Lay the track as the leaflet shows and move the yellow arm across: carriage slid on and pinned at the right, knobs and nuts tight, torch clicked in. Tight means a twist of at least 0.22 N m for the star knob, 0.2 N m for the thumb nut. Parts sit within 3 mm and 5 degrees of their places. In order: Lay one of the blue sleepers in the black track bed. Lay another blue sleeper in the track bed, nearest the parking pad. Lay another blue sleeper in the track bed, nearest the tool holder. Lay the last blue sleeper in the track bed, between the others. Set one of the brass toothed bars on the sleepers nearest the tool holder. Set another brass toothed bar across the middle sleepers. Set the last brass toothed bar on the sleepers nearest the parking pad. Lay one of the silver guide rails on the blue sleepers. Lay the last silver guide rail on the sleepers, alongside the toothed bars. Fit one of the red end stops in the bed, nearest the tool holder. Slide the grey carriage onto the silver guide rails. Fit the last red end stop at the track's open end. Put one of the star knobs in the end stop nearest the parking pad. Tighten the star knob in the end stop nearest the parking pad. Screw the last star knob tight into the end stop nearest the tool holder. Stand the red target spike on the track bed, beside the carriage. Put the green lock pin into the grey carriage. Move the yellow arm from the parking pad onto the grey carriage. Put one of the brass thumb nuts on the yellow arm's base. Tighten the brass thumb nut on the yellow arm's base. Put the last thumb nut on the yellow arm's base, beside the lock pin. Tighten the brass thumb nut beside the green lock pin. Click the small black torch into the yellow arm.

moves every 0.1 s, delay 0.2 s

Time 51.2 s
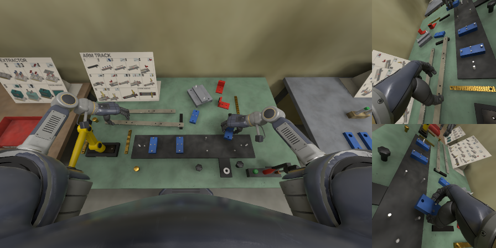C562 R562668324499600501404499529034t515521624i524571625m506571625r489542556l478542551e613604248 L414655336500600500413500451062t515492624i524415625m507415625r490460566l479461559e385597250 E500562

R509500476500484500500
R507506482499489500500
R504512491499495500500
R501511498
R499505500
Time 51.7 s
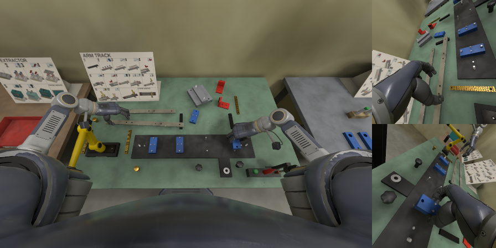C562 R567667311499600501400499499034t515521624i524571625m506571625r489542556l478542551e615601243 L414655336500600500413500451062t515492624i524415625m507415625r490460566l479461559e385597250 E500562

R499501499
hold
hold
hold
R501501499
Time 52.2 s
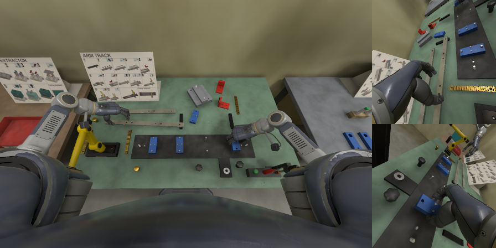C562 R567670311499600500400499498034t515521624i524571625m506571625r489542556l478542551e614602243 L414655336500600500413500451062t515492624i524415625m507415625r490460566l479461559e385597250 E500562

R501502499
R500503498e501499502
R500504498
R500506499
R500508499
R500511499
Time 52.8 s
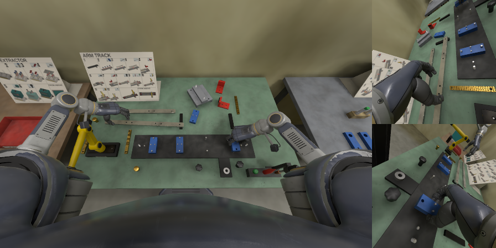C562 R568672311499600500400499498034t515521624i524571625m506571625r489542556l478542551e614602243 L414655336500600500413500451062t515492624i524415625m507415625r490460566l479461559e385597250 E500562

R500512499
R500513499
R500512499
R500507499
Rt500522494i499488497m500489496
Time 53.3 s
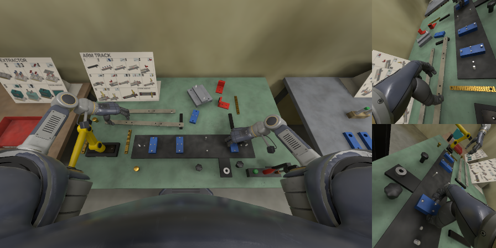C562 R567678311499600500400499498034t515521624i524571625m506571625r489542556l478542551e612605244 L414655336500600500413500451062t515492624i524415625m507415625r490460566l479461559e385597250 E500562

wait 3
R500500499t500511498i499494499m500494499
Rt500501500i499500500m500500501
Rt500499500i500502500m500502500
Rt500498500i500503500m500503500
Rt500497500i501504500m500504499
Rt500493500i500508500m500508500r500499502l500499501
Rt500489500i500511500m500512500r501497503l500500503
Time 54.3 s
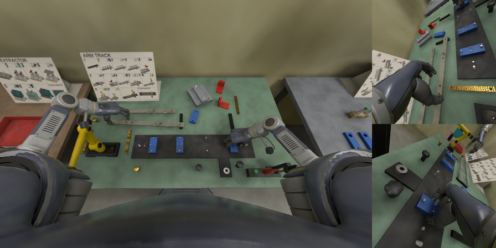C562 R568680311499600500400499498038t515519624i523572625m506572626r489542556l478542551e612606244 L414655336500600500413500451062t515492624i524415625m507415625r490460566l479461559e385597250 E500562

Rt500492500r500498506l500499504
Rr500499504
Ri500502500r500500503l501498504
Rr500500502
Rr500500502l501499503
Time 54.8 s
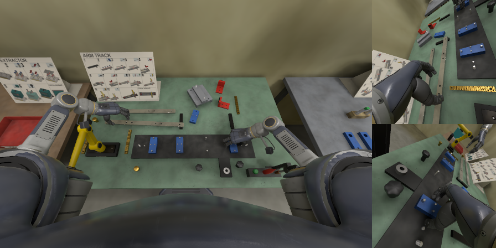C562 R568680311499600500400499498061t515509624i524584625m506585626r490540561l478541555e612606244 L414655336500600500413500451062t515492624i524415625m507415625r490460566l479461559e385597250 E500562

R500493499r500500502
R500480500r500500502l500500502
R492475508500502500500r500500502e507491507
R476480521500504500500
R465488532500506500500
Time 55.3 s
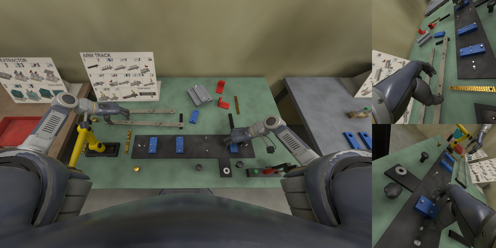C562 R567677311499600501400499498062t515508624i524585625m506585626r490540564l479539559e612604244 L414655336500600500413500451062t515492624i524415625m507415625r490460566l479461559e385597250 E500562

R460493536500507500500 L500500500500499500500
R459495537500508500500e488504540
R459496537500508499500e486501542
R460496536501508499500e483500542 L500499498
R460496536501507500500e479499541
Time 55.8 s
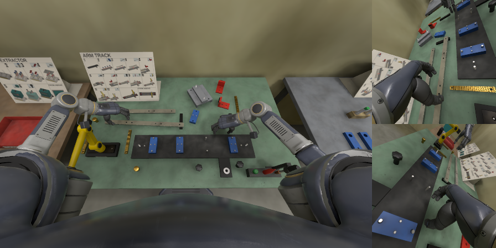C562 R549670328499600500400499510062t515508624i524585625m506585626r490540566l478539560e610605261 L414655336500600500413500450062t515492624i524415625m507415625r490460566l479461559e385597250 E500562

R460496537501507500500e476498541
R460496537501508500500e473496540
R462499535501508500500e472495537
R465502532501507500500e470495533
R475509523501505500500
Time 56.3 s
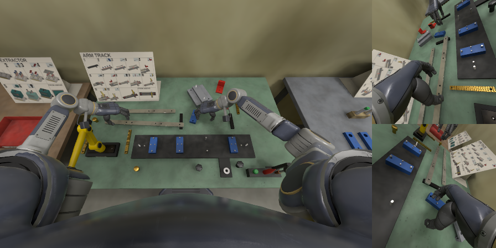C562 R527668348500600499403500524062t515508624i524585625m506585626r490540566l478539560e598604284 L414655336500600500413500450062t515492624i524415625m507415625r490460566l479461559e385597249 E500562

R490517511
R500517502
R502508499
R502502499
hold
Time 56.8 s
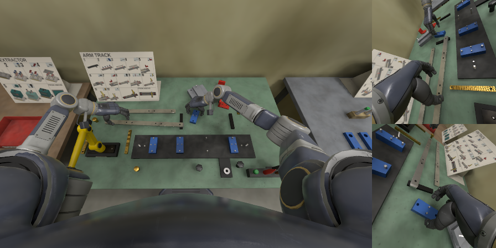C562 R516674359500600499405500530062t515508624i524585625m506585626r490540566l478539560e587604294 L414655335500600500413500450062t515492624i524415625m507415625r490460566l479461559e386597249 E500562

hold
hold
R501508499
R502516499500501500500
R501519499
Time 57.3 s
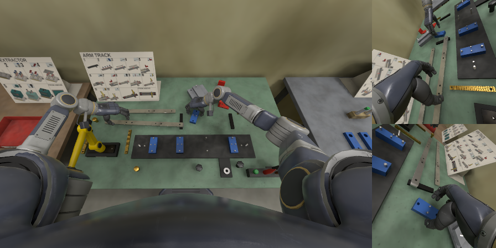C562 R516675359500600500405500531062t515508624i524585625m506585626r490540566l478539560e586604293 L414655336500600500413500450062t515492624i524415625m507415625r490460566l479461559e386597249 E500562

R501517499
R501510499
hold
hold
hold
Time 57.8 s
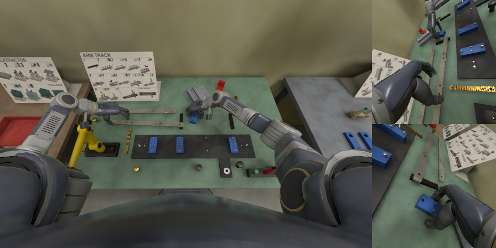C562 R516683359500600500405500531062t515508624i524585625m506585626r490540566l478539560e582608293 L414655336500600500413500450062t515492624i524415625m507415625r490460566l479461559e385597249 E500562

Rt500506500i500495500m500495500
hold
Ri500495500m500495500
Rt500504500i500495500m500495500
Rt500504500i500495500m500495500
Rt500504500i500495500m500495500
Rt500504500i500495500m500495500
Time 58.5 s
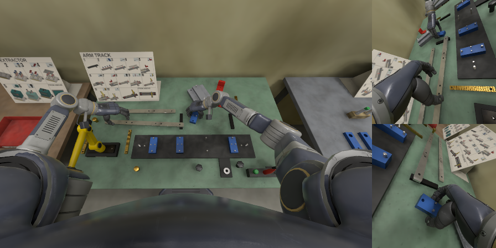C562 R516683359500600500405500531050t515514624i524579625m506580626r490540566l478539560e582608293 L414655336500600500413500450062t515492624i524415625m507415625r490460566l479461559e385597249 E500562

Rt500504500i500495500m500495500
Rt500504500i500499500m500494500
Rt500504500i500501500m500494500
Ri500497500m500498499
Rt501512498i499492499m500494498r500501498l501500498
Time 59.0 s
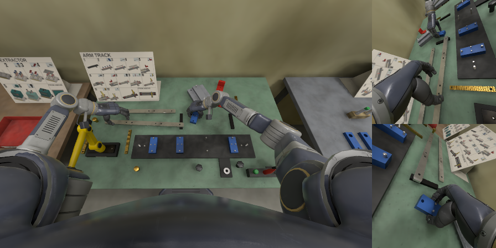C562 R516683359500600500405500531038t515519624i524573626m506572626r490540566l478539560e582608293 L414655336500600500413500450062t515492624i524415625m507415625r490460566l479461559e386597249 E500562

R501500499t502520495i499488498m500490496r500500497
Rt502523494i499489497m500489496l501500497
Rt502524494i499487497m499487496r500500497l501500497
Rr500500497
R501496499l501500498
R501491499m500488496r500500497l500500498
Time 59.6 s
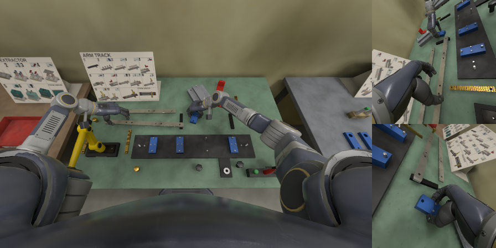C562 R516683359500600500405500531034t515521624i524571625m507571625r490540563l479539557e582608293 L414655336500600500413500450062t515492624i524415625m507415625r490460566l479461559e385597249 E500562

R501485499e507492503
R500480499r500501497l500500498
R501482499
R501491498l500501498
R501497499
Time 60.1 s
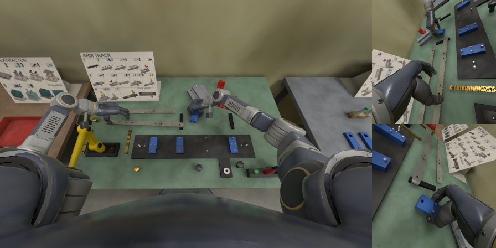C562 R516678359500600500405500531034t515521624i524570625m507571625r490540559l479539554e585605293 L414655336500600500413500450062t515492624i524415625m507415625r490460566l479461559e385597249 E500562

Rr500501499
hold
R503496491500499500500l500501499
R507493476500496500500r499501499
R511490462500493500500
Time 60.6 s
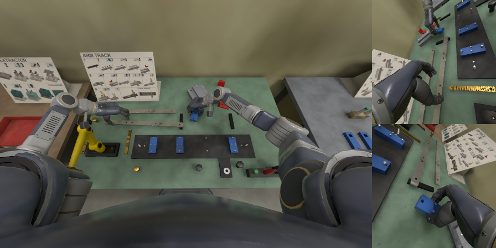C562 R516676359500600500405500531034t515521624i524570625m507571625r490541557l478540552e586605293 L414655336500600500413500450062t515492624i524415625m507415625r490460566l479461559e386597249 E500562

R514487453500491500500e528503472
R516486448500490500500e528501469
R516487447499490500500e526500467
R515487448499490500500e523498468
R515487448499490500500e522496468
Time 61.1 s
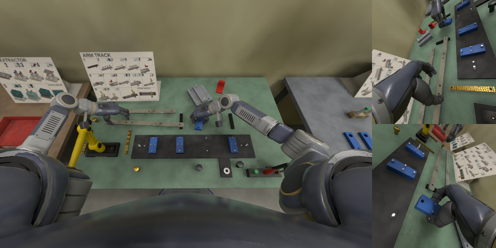C562 R522670339500600501402500519034t515521624i524570625m507571625r490542556l478541551e599606280 L414655336500600500413500450062t515492624i524415625m507415625r490460566l479461559e385597249 E500562

R514491453499491500500e518495471
R512497461498493500500e513495476
R508504474498495500500
R504511488
R501512497
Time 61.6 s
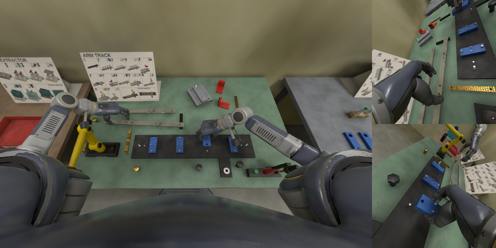C562 R529666313500600500400500502034t515521624i524570625m507571625r490542556l478541551e609605262 L414655336500600500413500450062t515492624i524415625m507415625r490460566l479461559e385597250 E500562

R500506500
hold
R501499499
hold
hold
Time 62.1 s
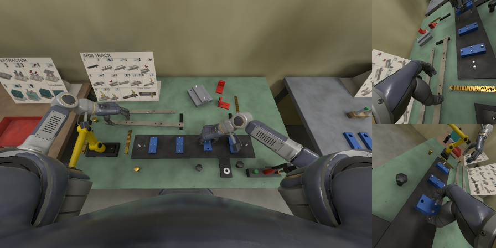C562 R530670311500600499400500500034t515521624i524570625m507571625r490542556l478541551e609606260 L414655336500600500413500450062t515492624i524415625m507415625r490460566l479461559e385597249 E500562

hold
R501501499
R501503499501500500500
R500504498
R500504498
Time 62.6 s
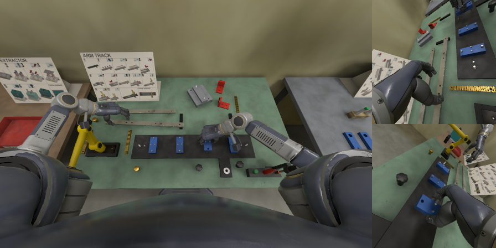C562 R530671311500600499400500500034t515521624i524570625m507571625r490542556l478541551e609606260 L414655336500600500413500450062t515492624i524415625m507415625r490460566l479461559e385597250 E500562

R501505499500500499500
R501507499
R500511499
R500514499
R501514499
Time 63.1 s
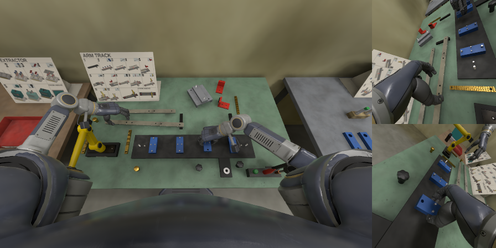C562 R530674311501600499400501500034t515521624i524570625m507571625r490542556l478541551e608607260 L414655336500600500413500450062t515492624i524415625m507415625r490460566l479461559e385597250 E500562

R501512499
R500507499
R501502499
R501501499
hold
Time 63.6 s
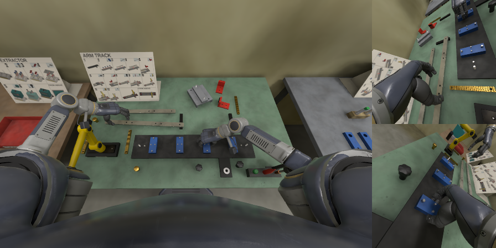C562 R530680311501600499400501500034t515521624i524570625m507570625r490542556l478541551e606610259 L414655336500600500413500450062t515492624i524415625m507415625r490460566l479461559e385597250 E500562

hold
Rt501512498i499494499m500494499
Rt499500500i500499500m500499500
Rt500498500i500502500m500501500
Rt500498500i500503500m500503500
Rt500497500i500504500m500504500
Rt500493500i500508500m500509500r500499502l500499501
Rt500490500i500512500m500512500r501497503l501497503
Rr500499506l501498505
Rl501499503
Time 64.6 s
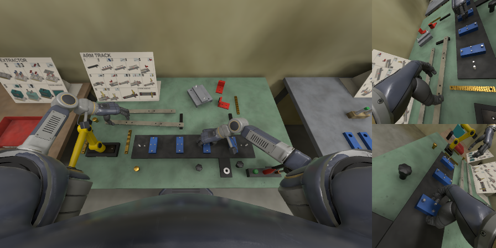C562 R530681311501600499400501500042t515517625i524574626m507574626r490542556l478541551e606610259 L414655336500600500413500450062t515492624i524415625m507415625r490460566l479461559e385597250 E500562

Rr500500504l500500502
Rr500500502l500501503
Rr500500502l500500504
R501496499r500500502l500501503
R500488499r500500502l500500502
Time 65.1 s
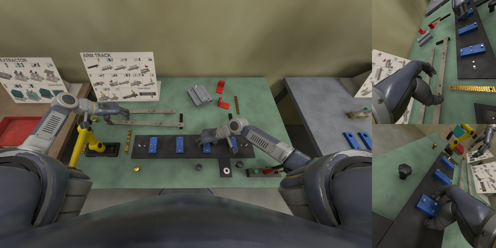C562 R530681311501600499400501500062t515508625i524585626m507585626r490540563l478539556e606610259 L414655336500600500413500450062t515492624i524415625m507415625r490460566l479461559e385597250 E500562

R500479499r500500502
R500472499
R501472499l501500500
R501477499e507491505
R501485499
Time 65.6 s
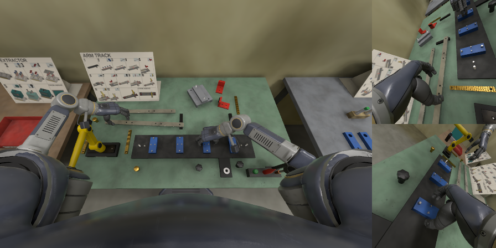C562 R530672311501600500400501500062t515508625i524585626m507585626r490540566l478539560e608607260 L414655336500600500413500450062t515492624i524415625m507415625r490460566l479461559e385597250 E500562

R500493499
hold
R500500499
hold
hold
hold
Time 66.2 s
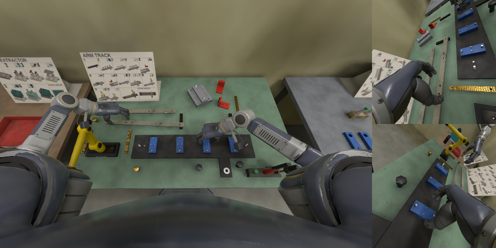C562 R530665311501600499400501500062t515508625i524585626m507585626r490540566l479539560e611604261 L414655336500600500413500450062t515492624i524415625m507415625r490460566l479461559e385597250 E500562

B507497500
B518492500
B530486501
B540482501
B546479501
R502501503500500500500 B548479501
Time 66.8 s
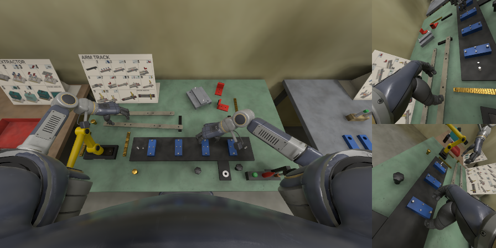C562 R531665312501600500400501500062t515508625i524585626m507585626r490540566l479539560e613604266 L415655337501600500413501450062t515492624i524415625m507415625r490460566l479461559e388597254 E500562

B545480502
B539482501
L498498494501500500500 B531486501
B520491501
hold
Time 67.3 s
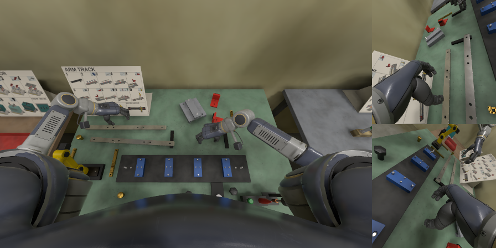C563 R530666310501600499400501500062t515508625i524585626m507585626r490540566l479539560e611604261 L414655335500600499413500450062t515492624i524415625m507415625r490460566l479461559e386597250 E500562

hold
hold
hold
hold
hold
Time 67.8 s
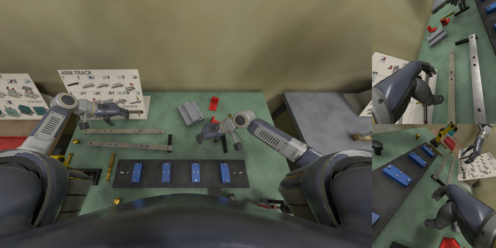C562 R530665310501600500400501500062t515508625i524585626m507585626r490540566l479539560e611604261 L414655335500600500413500450062t515492624i524415625m507415625r490460566l479461559e385597249 E500562

hold
hold
hold
hold
R511500508t500505500i500496500m500495500
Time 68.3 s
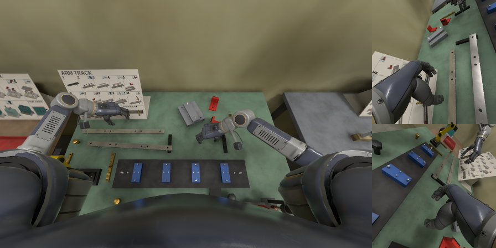C563 R530666310501600500400501500062t515508625i524585626m507585626r490540566l479539560e610604260 L414655336500600500413500450062t515492624i524415625m507415625r490460566l479461559e385597249 E500562

R522501518500501500500t500511500i500489500m500488500
R530502524t500511500i500489500m500488500
R535503528500501501500t500509500i500495500m500494500
R538502529t500503500i500496500m500497500
R538502529501502500500t500499500i500499500
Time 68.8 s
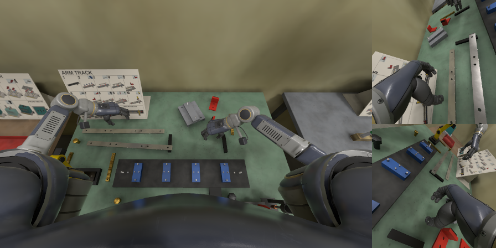C562 R538666317501600500400501501045t515516625i524577626m507576626r490540566l479539560e611603261 L414655336500600500413500450062t515492624i524415625m507415625r490460566l479461559e385597249 E500562

R537502529t500504499i500495499m499496499r500500499e501492514
R537502530500501500500t500502500i500498500m500499500r500500501
R537502530500501500500t500506499i500497499m500497499r500500499
R536503529500502500500t500499500i500501500m500501500r500500501
R531507524t500499500
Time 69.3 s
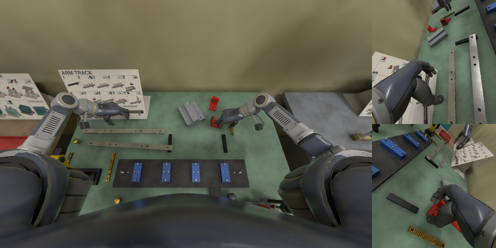C562 R559667334500600500400500503035t515521624i524572625m506571625r490540566l479539560e612600267 L414655336500600500413500450062t515492624i524415625m507415625r490460566l479461559e385597249 E500562

R523512518
R513516509
R504517502e494502506
R500511499
hold
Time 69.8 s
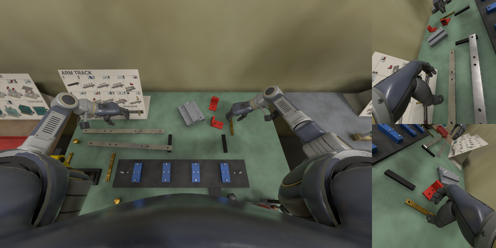C562 R573673346500600499400500505036t515521624i524572625m506572625r490540566l479539560e608599276 L414655335500600500413500450062t515492624i524415625m507415625r490460566l479461559e385597249 E500562

hold
hold
hold
R501509499501501500500
R501518499
R500520499
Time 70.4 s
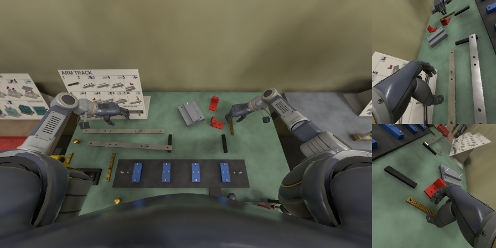C562 R573676346500600500400500505036t515521624i524572625m506572625r490540566l479539560e607599277 L414655336500600500413500450062t515492624i524415625m507415625r490460566l479461559e385597249 E500562

R500518499
R499511499
R500503499
hold
hold
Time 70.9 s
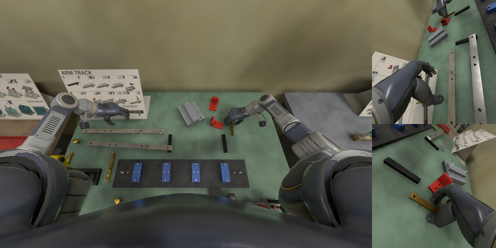C562 R573684346500600500400500506036t515521624i524572625m506572625r490540566l479539560e603603278 L414655336500600500413500450062t515492624i524415625m507415625r490460566l479461559e385597249 E500562

Rt500504500i500497500m500496500
Rt500505500i500496500m500495500
hold
Rt500505500i500496500m500495500
Rt500505500i500496500m500495500
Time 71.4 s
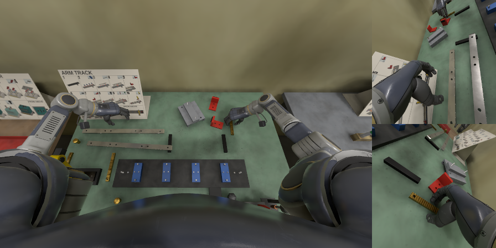C562 R574684346500600501400500506033t515522624i524571625m506569625r490540566l479539560e603603279 L414655336500600500413500450062t515492624i524415625m507415625r490460566l479461559e385597249 E500562

Rt500505500i500496500m500495500
Rt500506500i500496500m500495500
Rt500507499i500496500m501500500
Rt500508499i500496500m500501500
Rt500508499i500496500
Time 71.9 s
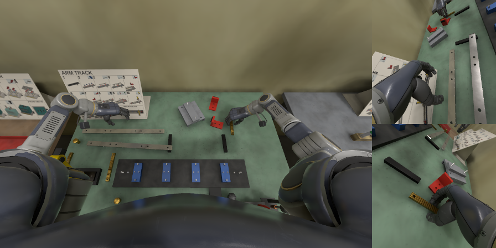C562 R574684347501600501400501506024t515524625i524564625m506562626r490540566l479539560e603603279 L414655336500600500413500450062t515492624i524415625m507415625r490460566l479461559e385597249 E500562

Ri500495500
Rt500505500i500501500
Rt500505500
Rt500502499i499498499m500498499
Rt500507498i499494499m500496499r500500498l500500499
